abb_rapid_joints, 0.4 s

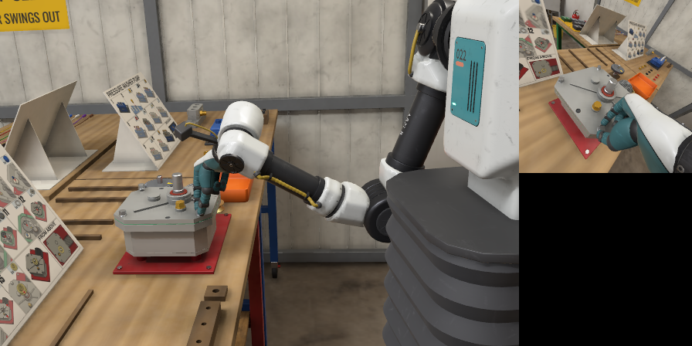R joints 12 5 111 -27 -97 70, 452 -343 1019, 25 7 -97, 26 -96 0, 2, tips 15 35 125, 16 61 126, 6 43 74, -10 40 66, -21 39 59. Torso joints 462. Base. Camera 414 702 1442, -8 -94 -32, -99 10 -4
MoveAbsJ [11.9,5.1,110.9,-27.3,-97.5,69.8], vmax, fine, tool0;
g_MoveTo 2.1;
Set_thumb [15.3,35.0,124.7];
Set_index [15.7,60.8,125.9];
Set_middle [6.2,43.5,74.1];
Set_ring [-10.1,40.2,66.0];
Set_little [-21.1,39.0,59.4];
Set_torso [461.9];
Set_base [0.0,0.0,0.0];

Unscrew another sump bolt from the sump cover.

MoveAbsJ [9.1,14.7,116.1,-7.0,-93.6,46.2], vmax, fine, tool0;
g_MoveTo 0.3;
Set_thumb [16.4,51.4,118.5];
Set_index [18.7,41.4,118.8];
Set_middle [6.3,43.6,69.3];
Set_ring [-10.1,40.2,61.2];
Set_little [-20.3,40.1,55.2];
